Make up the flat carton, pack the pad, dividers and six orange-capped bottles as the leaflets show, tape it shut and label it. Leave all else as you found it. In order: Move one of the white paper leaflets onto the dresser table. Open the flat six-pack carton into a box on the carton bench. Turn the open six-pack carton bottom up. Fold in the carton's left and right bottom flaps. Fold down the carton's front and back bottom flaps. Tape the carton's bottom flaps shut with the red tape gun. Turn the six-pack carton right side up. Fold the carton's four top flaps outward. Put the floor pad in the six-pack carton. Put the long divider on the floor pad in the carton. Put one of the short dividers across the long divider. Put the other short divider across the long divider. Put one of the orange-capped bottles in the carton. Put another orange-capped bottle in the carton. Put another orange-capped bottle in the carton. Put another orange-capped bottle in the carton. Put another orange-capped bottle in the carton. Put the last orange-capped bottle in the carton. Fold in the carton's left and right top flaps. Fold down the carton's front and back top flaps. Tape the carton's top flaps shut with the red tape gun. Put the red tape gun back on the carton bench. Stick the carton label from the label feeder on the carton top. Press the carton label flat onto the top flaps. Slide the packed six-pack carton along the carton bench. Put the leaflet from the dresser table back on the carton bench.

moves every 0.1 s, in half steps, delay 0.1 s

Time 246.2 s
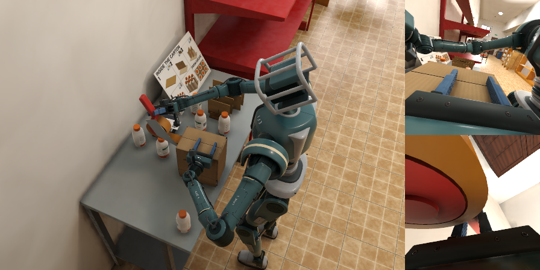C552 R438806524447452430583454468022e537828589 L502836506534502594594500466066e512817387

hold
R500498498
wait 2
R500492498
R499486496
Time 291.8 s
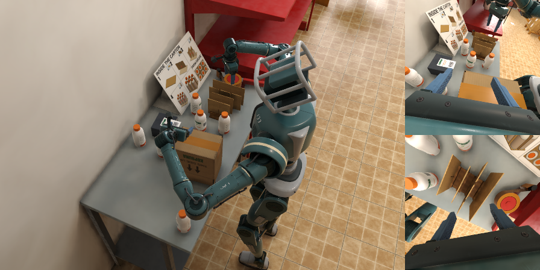C552 R531841617502600500464501593077e600810632 L472821516525556579595500469088e490804406

R455498446483474518500
R455500448483474518500
R455500448483474520500
R457498447483474518503
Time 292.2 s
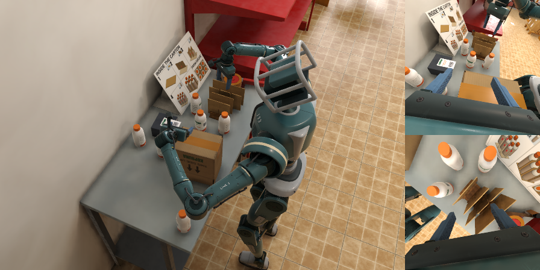C552 R520840604489599487444505583080e593813631 L472821516525556579595500469088e490804406

R457496447483474518500
R455496446483474520500
R457498445483474520500
R459498445483474518504
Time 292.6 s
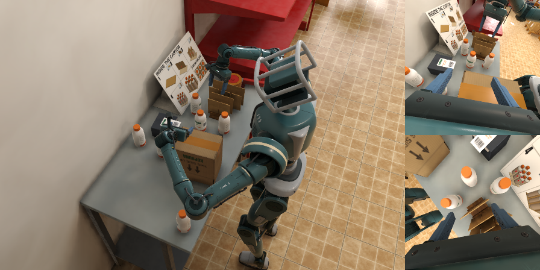C552 R511839593480594472428505570083e587817629 L472821516525556579595500469088e490804406

R459498445483474518500
R459498445483474518500
R461498444483476518500
R466498450485476517500
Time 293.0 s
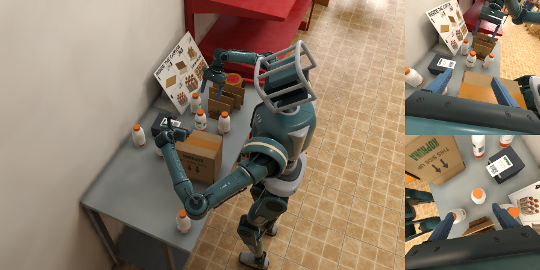C552 R503839581476587456416503554087e580822626 L472821516525556579595500469088e490804406

R480500469492486512500
R492500489497494505504
hold
R500498500500500500497
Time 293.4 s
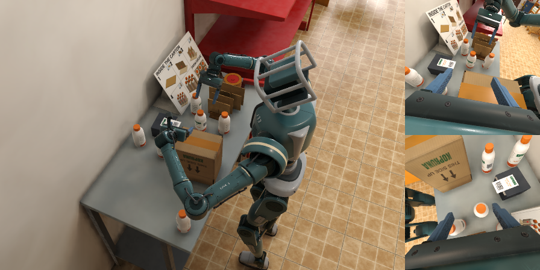C552 R499839576475582449411500546091e578824625 L472821516525556579595500469088e490804406

hold
hold
hold
B499502500
B496506500
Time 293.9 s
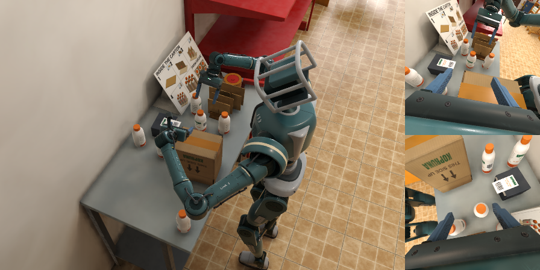C552 R499839576474582450411500546088e578824625 L472821516525556579595500469088e490804406

B492513500
B488520499
B484527499
B481531499
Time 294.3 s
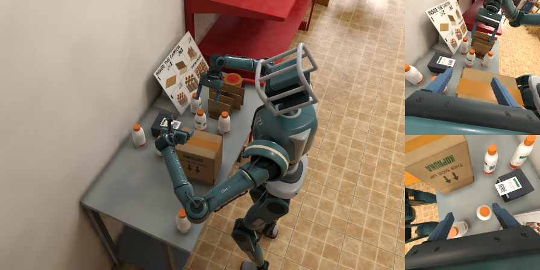C552 R500839569474582450411500546088e580824616 L473821509526556579595500469088e492804397

B479534500
B479534500
B479534499
B481532499
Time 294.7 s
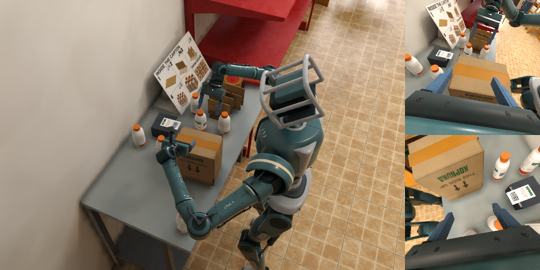C552 R503839552474583450411500546088e582824599 L476821492526556579595500469088e494804381

B483528499
B486524500
B489518500
B493511500
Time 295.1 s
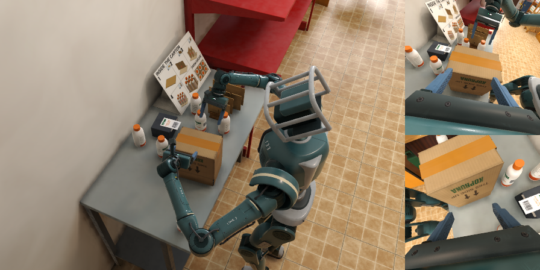C552 R505839539474583450411500546088e584824587 L477821479526556579595501469088e496804369

hold
hold
hold
hold
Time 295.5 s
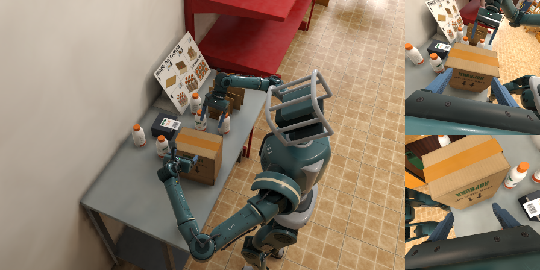C552 R505839537474583450411500546088e585824586 L478821477526556579595500469088e496804367

hold
E498502
E483513
E462528
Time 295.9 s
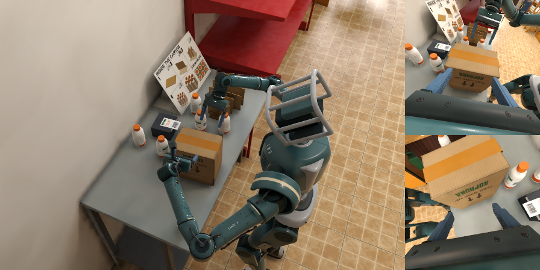C552 R505839537474583450411500546088e585824586 L478821477526556579595500469088e496804367

E449538
E456533
hold
hold
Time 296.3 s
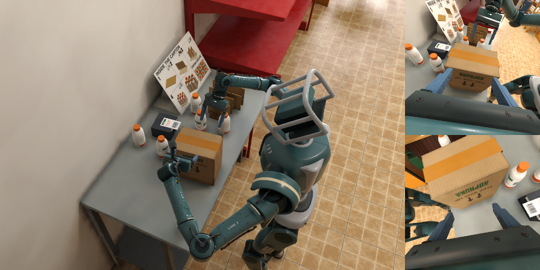C552 R505839537474583450411500546088e585824586 L478821477526556579595500469088e496804367

hold
hold
hold
hold
R490514491493494503500e494522496 L505532507e499520503
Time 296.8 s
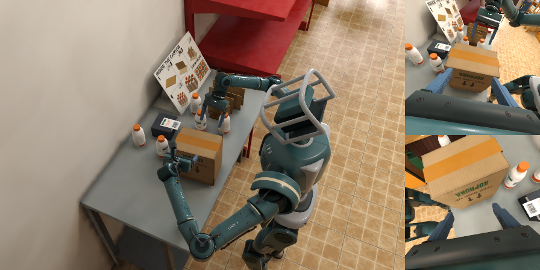C552 R505839537474583450411500546088e585824586 L478821477526556579595500469088e496804367

R482528484483488507500 L510566513498500501500
R478534479480484509500 L512582517
R478530479482484508500 L512574517498500501500
R477534477482484508500 L515578515
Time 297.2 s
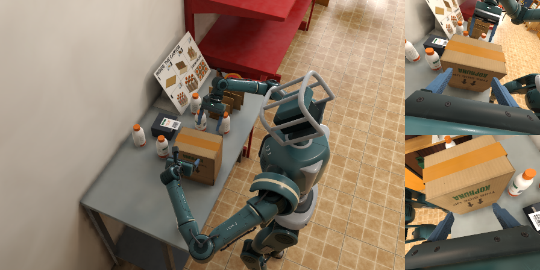C552 R501845533476574437407501537088e583831583 L480836480526557578595500468088e496810369

R478536479480486509500 L513578516498500501500
R484538478482492508500 L512572517
R491536478485498504500 L508562518498498501500
R493534479485500504500 L506558519
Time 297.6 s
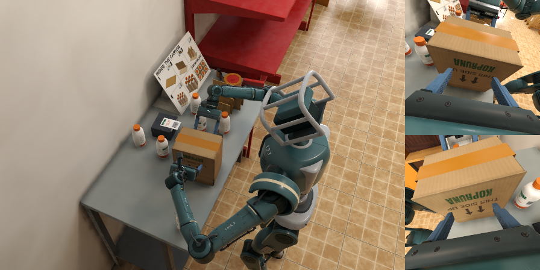C552 R498853529477564426405501530088e582838579 L483851484525558578595500469088e496816371

R495532478485500506500 L506554519
R496522485491500504500 L506536515
R497508488 L505514511
R496500491 L501500508500500500500
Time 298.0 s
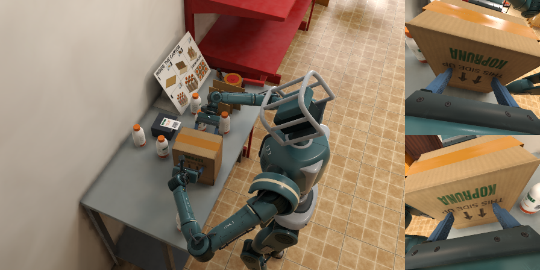C552 R497857525476558422405500530088e583842576 L484859487525558577595500469088e495820374

R497500493 L501498506
R497500493 L503498507
R496500491 L504500509
hold
R498500490
hold
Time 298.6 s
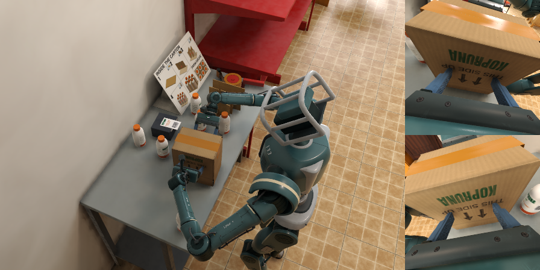C552 R496857525476558422405500530088e582842576 L483859487525558577595500469088e495820375

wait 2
R500494489 L506494508
R501488491 L506486508
R502476490 L508474508e496484502
R503470488 L509468507
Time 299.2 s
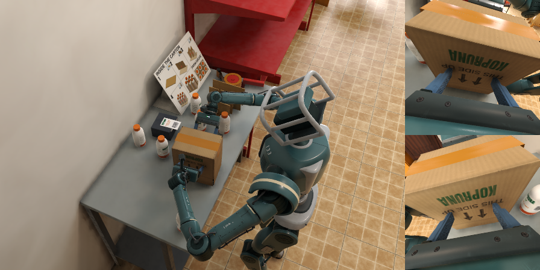C552 R496856525476558422405500530088e582842576 L484857487525559577595500469088e495819375

R503462488 L511460504
R505456487 L511454504
R505452487 L511450504
R505452487497500499500 L511452504501500497500
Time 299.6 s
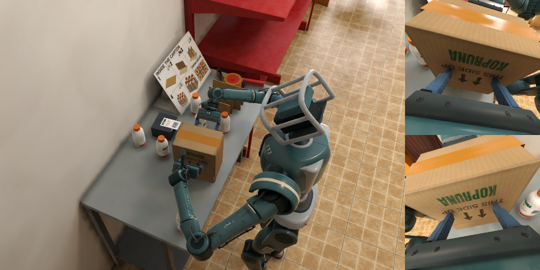C552 R498848524476558423405500530088e582839577 L485849487525559577595500469088e494815373

R504464489493500490500 L509464507499500487500
R502478490491500478500 L508478509496500476500
R501488491488500472500 L507486510494500470500
R501490491486502471500 L506486508494500470500
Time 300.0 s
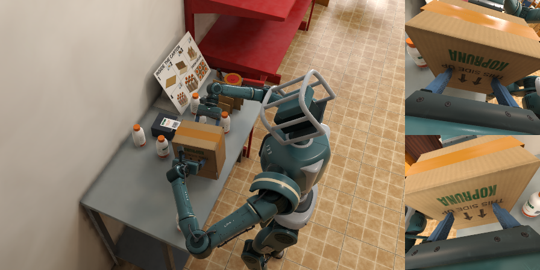C552 R499841524483557420406514530088e578835578 L486843487533558575594486469088e493813375

R502490490484502472500 L506486508495500469500
R501490491484502472500 L507488510497500468500
R501490491484502472500 L506490508497498468500
R501490491482504473500 L506488508497498468500
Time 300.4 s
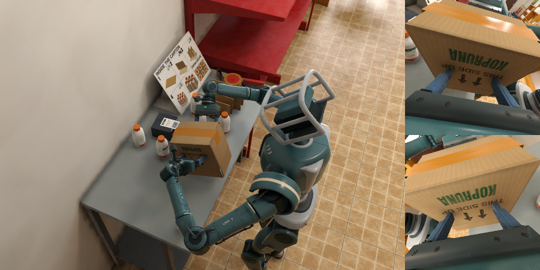C552 R499839524493551414411536529088e574835577 L486840487545552573589465470088e492814378

R501490491482506473500 L506488508497496468500
R501492491482506473500 L507490510499496468500
R499492492482506473500 L506492508498494466500
R501490491480506474500 L506492508499494468500
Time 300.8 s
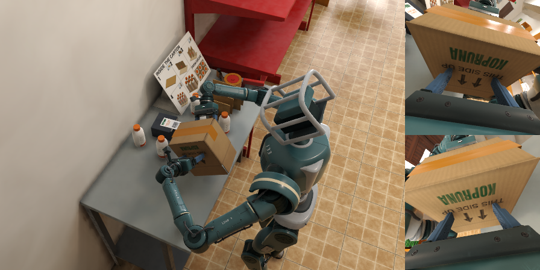C552 R499838524498540409421556526088e573836575 L487839487554541573579445473088e491817380

R501490491480508474500 L506492508499494468500
R501492491480510474500 L506492508499492468500
R501492491480510474500 L506492508499490468500e502508499
R501494491480510474500e512510502 L508492509499490468500
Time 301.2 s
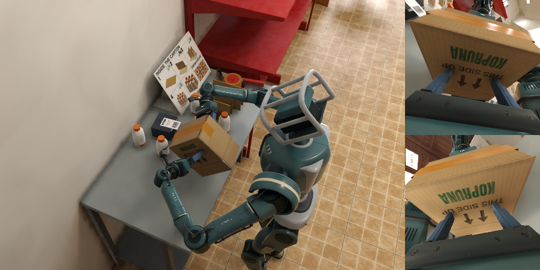C552 R499836524499528404435573522088e573838574 L487837487559529576565427477088e492819381

R502494490480512474500 L507492510499488468500
R502494490480514474500 L507494510499488468500
R502496490482514473500 L506494508497488467500
R501496491482514473500 L506494508497486468500
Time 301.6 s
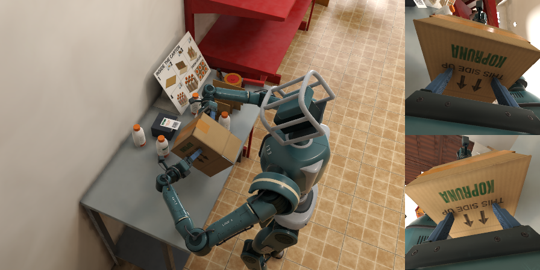C552 R500835524493515401452586516088e578840575 L488836488557516580548414483088e493822379

R501496491482516473500 L506496508497484467500
R502496490482516473500 L508496509496484469500
R502496490482516473500 L506496508496484469500
R501498491484518474500 L506498508494484470500
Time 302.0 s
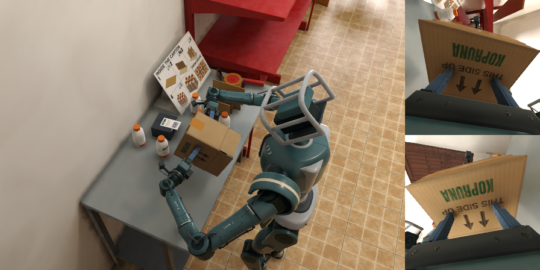C552 R500834524483505401471595509088e584843575 L488835489550506586529405490088e496824376

R501498491486518471500 L506498508494484470500
R501498491486518471500 L508500508492484471500
R501498491486518471500 L508500509492484471500
R501500491489516474500 L506500508490484472500
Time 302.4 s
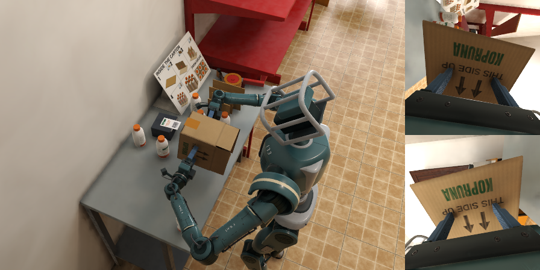C552 R500834524470500405491600502088e591844577 L488835489540500592508400497088e499825372

R501500491493510483500 L506498508494490481500
R501500491497504493500
L505498507
hold
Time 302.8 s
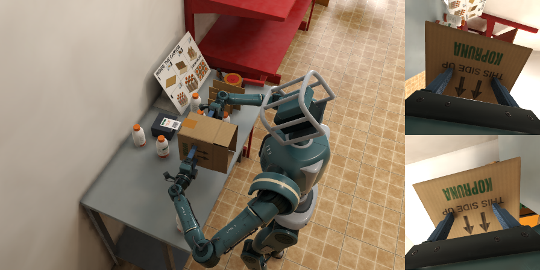C552 R501834524465499406499600499088e594844577 L488835489535500594500400500088e500825370

R501498491499500498500 L505498507499500498500
R501500491495506489500e512492508 L505498507495494489500
R501500493491514478500 L505500507491486480500
R503502492490518472500 L505500507488482472500
R502502495491518469500 L507502506486482471500
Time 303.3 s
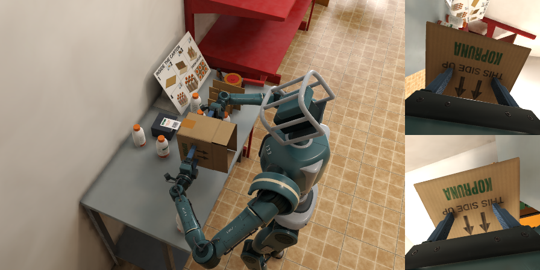C552 R501835524458500409509599495088e599841580 L488835489529501596490401504088e501823368

R500502496494518470500 L505502507486484473500
R500504496493518468500 L505504507484484474500
R502504495493518468500 L505504507484484472500
R501504493493516468500 L505504507482486473500
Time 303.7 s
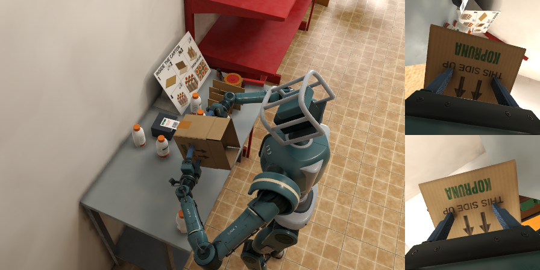C552 R501836524447506415530595488088e604836583 L488836490518507598469406512088e501819365

R499506494496516469500 L505504507483486475500
R499506494495514469500 L507506506483488475500
R499506494495514467500 L508504508482488473500
R501506493497514467500 L508504508480490474500
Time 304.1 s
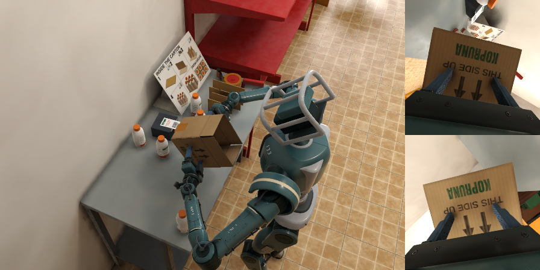C552 R501837525440516421548585480088e606829587 L488837490510517598450415519088e499811364

R501506493497512467500 L506506508481490476500
R501508493497510468500 L506508508481492476500
R499508494495510467500 L504508509480492474500
R499510494495508467500 L506506508480494474500
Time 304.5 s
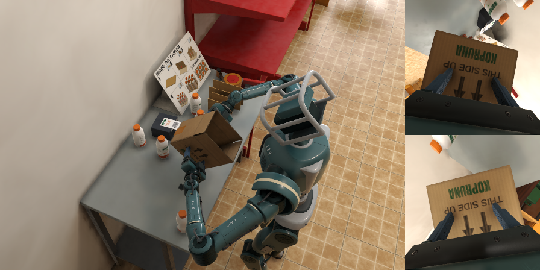C552 R502838525438527426563573475088e606823589 L488839490506528596436427525088e496802366

R499510494497508467500 L506508508480494474500
R499510494497506467500 L504510509480496474500
R499510492496506469500 L504510509481496476500
R499512492495504469500 L504510509483496475500
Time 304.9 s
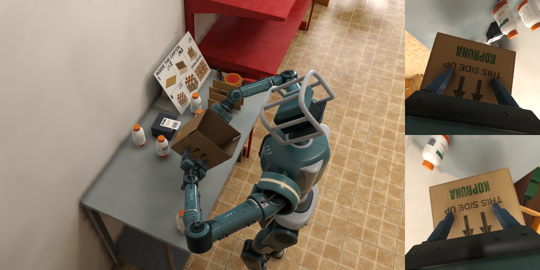C552 R502840526442542430578554468088e602818591 L488841490508542591421447532088e493786374

R499512492493504468500e470488502 L506510508482498473500
R499512492493504468500 L504510509482498473500
R499512492491502469500 L504510509484500472500
R499512492491502469500 L504512509484500472500
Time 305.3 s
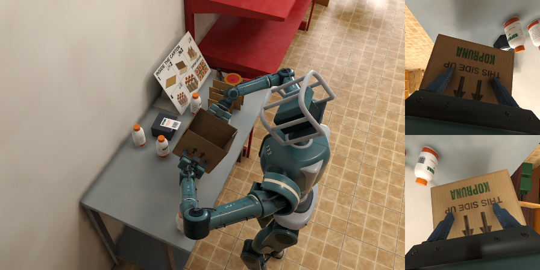C552 R501843526450551430587534464088e597816591 L487844491515551585413467536088e491777381

R499512492491502469500 L504514509486500471500
R497512493489500470500 L505512511486500473500
R497512493488500472500 L503510512488500472500
R497516493488500472500 L502514510489500474500
